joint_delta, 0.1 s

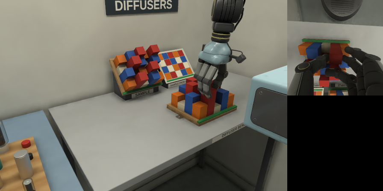R joints 11 31 -5 136 31 11 -135, 505 -103 989, 8 4 -100, 0 100 4, 35, tips 0 -28 176, 30 37 178, 0 30 179, -30 -17 149. Torso joints 656. Base. Camera 22 512 1286, 77 -50 -40, -55 -83 -2

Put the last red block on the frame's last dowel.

R505503505500501495498485t500510497i500499500m500486496r500500499 B500500500
